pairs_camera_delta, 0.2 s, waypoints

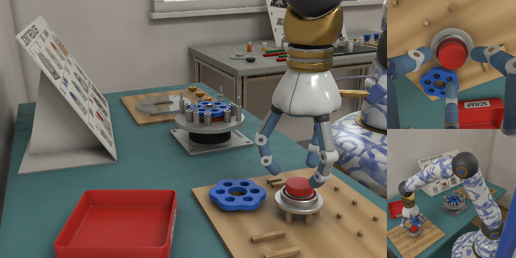R 158 57 604, 2 94 35, -66 28 -70, 55, tips 0 -36 147, 31 18 146, -31 18 146. Base. Camera 361, -3 -93 -36

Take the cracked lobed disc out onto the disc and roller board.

position x=+0 y=-2 z=-1 rotation rx=+0.1 ry=+0.0 rz=-0.1 grip=+1 thumb thumb_x=+0 thumb_y=+0 thumb_z=+0 index index_x=+0 index_y=+0 index_z=+0 middle middle_x=+0 middle_y=+0 middle_z=+0
